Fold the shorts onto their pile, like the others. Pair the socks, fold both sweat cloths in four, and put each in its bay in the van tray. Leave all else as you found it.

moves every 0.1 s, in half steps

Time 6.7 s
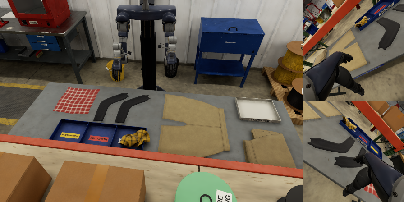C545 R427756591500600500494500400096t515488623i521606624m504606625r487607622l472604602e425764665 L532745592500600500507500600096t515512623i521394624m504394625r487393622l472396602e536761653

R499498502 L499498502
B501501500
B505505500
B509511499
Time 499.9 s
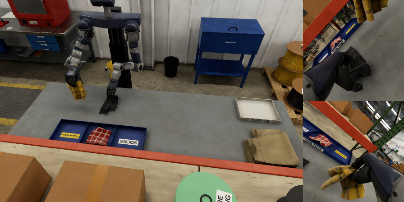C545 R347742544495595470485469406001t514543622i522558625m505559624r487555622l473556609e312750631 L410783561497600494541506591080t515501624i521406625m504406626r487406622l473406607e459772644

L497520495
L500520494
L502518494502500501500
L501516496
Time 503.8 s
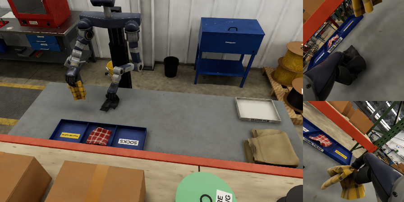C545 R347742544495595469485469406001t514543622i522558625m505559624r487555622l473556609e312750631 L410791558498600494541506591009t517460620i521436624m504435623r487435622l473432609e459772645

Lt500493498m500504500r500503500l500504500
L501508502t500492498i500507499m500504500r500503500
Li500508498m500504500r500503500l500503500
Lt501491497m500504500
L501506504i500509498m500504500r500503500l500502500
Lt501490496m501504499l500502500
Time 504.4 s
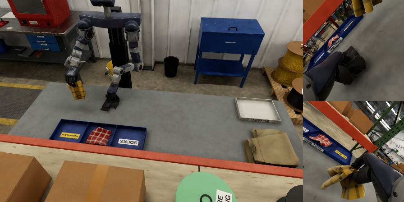C545 R347742544495595469485469406001t514543622i522558625m505559624r487555622l473556609e312750631 L410791558498600494541506591007t516460621i521438624m504438624r487439622l472438609e459772645

Lm501504499
Lt501489496i500509497m500505499r500502500l500502500
hold
hold
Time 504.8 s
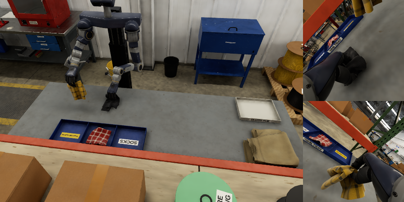C545 R347742544495595469485469406001t514543622i522558625m505559624r487555622l473556609e312750631 L410791558498600494541506591006t517460622i521439624m504439624r487442622l472440609e459772645

Lt500488495
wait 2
L501498502
L502488501500498500500
L501474496i499509498
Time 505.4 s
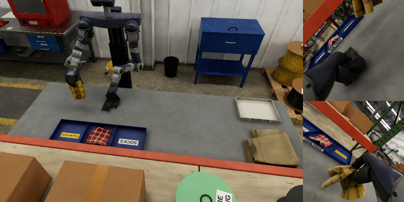C545 R347742544495595470485469406001t514543622i522558625m505559624r487555622l473556609e312750631 L410790558498600495540506591006t517460622i521439624m504439624r487442622l472440609e459772645

L502460494498498501500m501504499r500501500l500501500
L500456494495496503500t500488496
L500460494495496503500t501487496i500510497m501505499
L502460492495496503500r500502500l500501500
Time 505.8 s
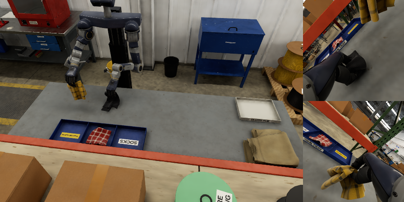C545 R347742544495595469485469406001t514543622i522558625m505559624r487555622l473556609e312750631 L410781556497600492538509592006t517460622i521439625m504440625r487442622l472441609e459772640

L502462492495496503500t501486494i500511496
L501462490496496501500m500506498l500502500
L502462486496496501500
L503462484493496502500
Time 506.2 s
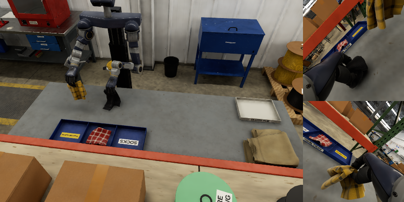C545 R347742544495595469485469406001t514543622i522558625m505559624r487555622l473556609e312750631 L410773553496599488535513593005t517460622i521439625m504440625r487444622l472443609e459770634

L504462485493496502500
L504466485493496502500
L502470486493496502500
L503478490495496503500
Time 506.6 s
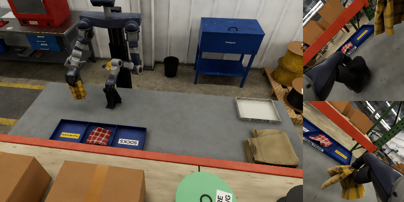C545 R347742544495595470485469406001t514543622i522558625m505559624r487555622l473556609e312750631 L410765549495598483532518593005t517460622i521439625m504441625r487444622l472443609e459769629

L502484494
L501492498
hold
hold
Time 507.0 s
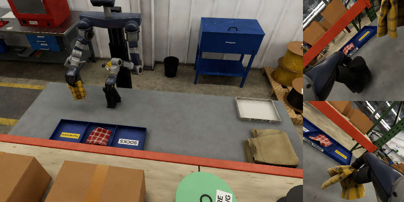C545 R347742544495595470485469406001t514543622i522558625m505559624r487555622l473556609e312750631 L410763548494598482530519593005t517460622i521439625m504441625r487444622l472443609e459768627

hold
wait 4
R501500502 L501498502
R504504507506500500500 L502494501498500499500
R509508511513500498500 L501488498498500501500
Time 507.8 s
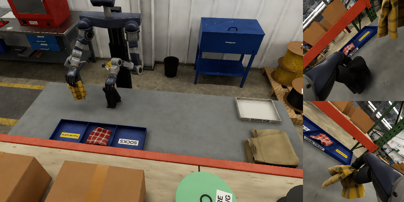C545 R347743545495596473485472405001t514543622i522558625m505559624r487555622l473556609e312750630 L410763548494598481531520593005t517460622i521439625m504441625r487444622l472443609e459768627

R513514514518500497500 L501484498
R514520515522500496500 L502480499498498501500
R517522513524498497500 L501478496
R516520511524498497500 L501480496498500499500
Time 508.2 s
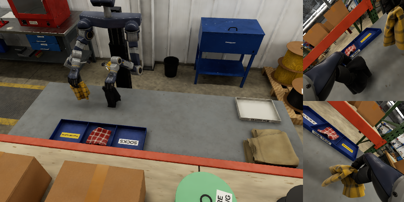C545 R351748548498599489485489402001t514543622i522558625m505559624r487555622l473556609e313747626 L410758546493598480530521593005t517460622i521439625m504440625r487444622l472443609e459767624

R514520508522500496500 L503480497498500499500
R513520506520500497500 L504480495496498501500
R512520503517500499500 L504480495
R510518503515500498500 L506480495498498501500
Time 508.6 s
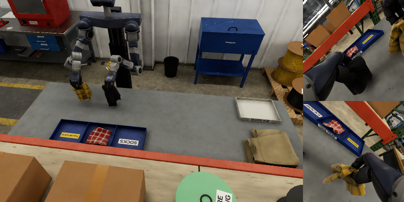C545 R353753549500600504485504401001t514543622i522558625m505559624r487555622l473556609e315746622 L411754545493597478529523593005t517460622i521439625m504440625r487444622l472443609e459766621

R508518500513500498500 L506480495498498501500
R508518500511498497500 L504480495496498501500
R506516502509498498500 L504480495
R504516501506500500500 L506480495498498501500
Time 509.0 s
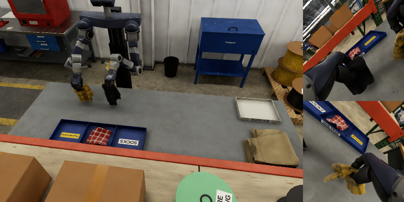C545 R355757549502599512486512402001t514542622i522558625m505559624r487555622l473556609e316745621 L412751543493597476528525593005t517460622i521439625m504440625r487444622l472443609e459765619

R502518499504500499500 L507482496496498501500
R504518495 L512482495496498501500
R503516488502500501500e500494494 L519480493496496501500
R501514482502500501500 L524478495496496501500
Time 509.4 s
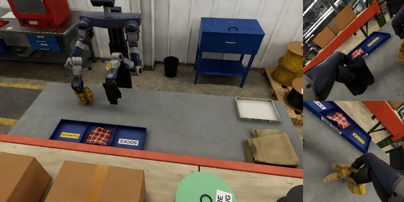C545 R355761547502599515486515402001t514542622i522558625m505559624r487555622l473556609e317745620 L415746541493596472525529592005t517460622i521439625m504440625r487444622l472443609e460764617

R500514477502500499500 L529478492496496501500
R501514473 L532480491496496501500
R500514473 L536482492495498503500
R500514473500500500500 L539484495495496503500e518498501
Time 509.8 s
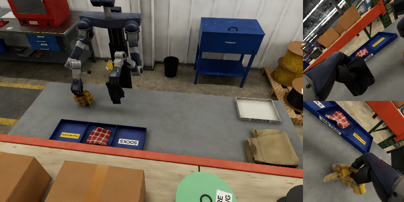C545 R355765541503599516487517402001t514542622i522558625m505559624r487555622l473556609e318744618 L423742539492595469522532592005t517460622i521439625m504440625r487444622l472443609e462763616

R498514472 L537486494496496501500
R498512470500502500500 L536486492
R500512473 L534490491498498501500
R498512477500500500500 L534494491496496501500
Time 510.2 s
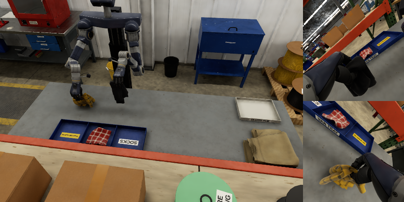C545 R355768534503598517486517403001t514542622i522558625m505559624r487555622l473556609e320742615 L430740537492594466520535592005t517460622i521439625m504440625r487444622l472443609e465763616

R498512479 L531496492498496499500
R498510479 L531496494498496499500
R498510479 L533496493
R498510479 L533496493498498499500
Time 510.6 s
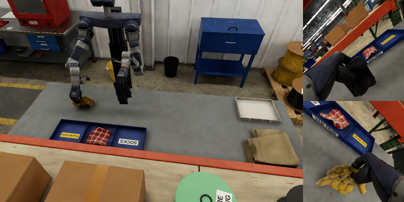C545 R354771529503598517486518403001t514542622i522558625m505559624r487555622l473556609e322740613 L438739534493593465518536592005t517460622i521439625m504440625r487444622l472443609e466763617

R497510480 L533496493498496501500
R497510480 L533496493
R498510479 L533496495498498499500
R497510476 L533498495498498499500t501486495
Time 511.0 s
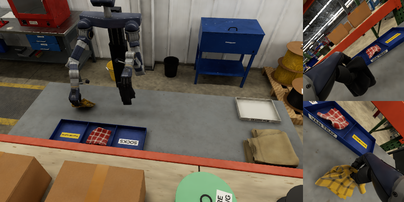C545 R354773524503598517486518403001t514542622i522558625m505559624r487555622l473556609e324738610 L445738533494593463516537591005t517460622i521439625m504440625r487444622l472443609e468763618

R496510478 L535500494498496499500
R498508479 L536498492
R495506480 L533498495r500501499
R496504484 L526498497499498502500i499512496
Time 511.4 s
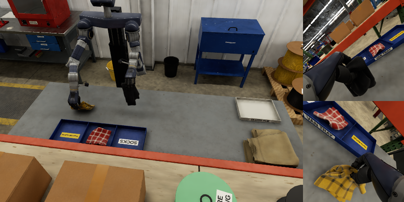C545 R353776518503598517486518403001t514542622i522558625m505559624r487555622l473556609e327736608 L453739531495593463514538592005t517460622i521439625m504440625r487444622l472443609e470763618

R497502489 L520498497
R498502493 L515496500
hold
L502498501t501485494
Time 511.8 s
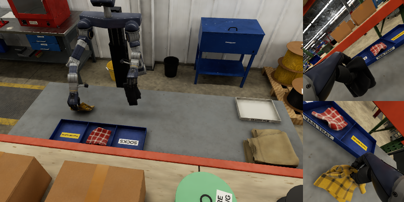C545 R353776517503598517486517403001t514542622i522558625m505559624r487555622l473556609e328735606 L455738530494593463513538592005t517460622i521439625m504440625r487444621l472443609e471763618

hold
hold
hold
hold
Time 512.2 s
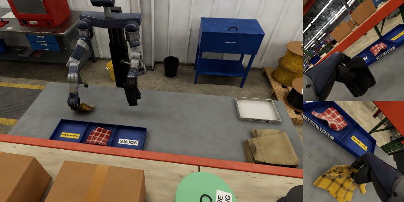C545 R353776517503599517486517403001t514542622i522558625m505559624r487555622l473556609e328735606 L455738530494593463513538592005t517459622i521439625m504440625r487444621l472443609e471763618

L499498504
L497498503
hold
hold
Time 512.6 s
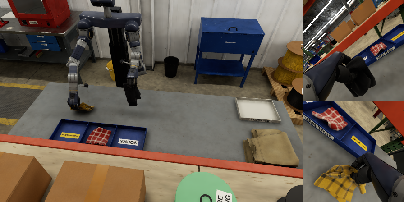C545 R353776517503599517486517403001t514542622i522558625m505559624r487555622l473556609e328735606 L455738530494593463513538592005t517459622i521439625m504440625r487444621l472443609e471763618

hold
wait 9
B501500500
B502500500
B503500500
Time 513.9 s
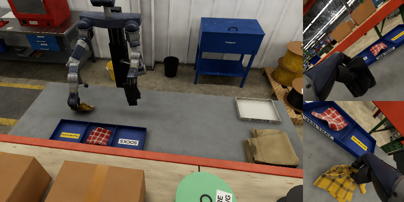C545 R353776516503599517486517402001t514542622i522558625m505559624r487555622l473556609e328735606 L455738530494593463513538592005t517459622i521439625m504440625r487444621l472443609e471763618

B505500500
B506500500
B506500500
B506500500
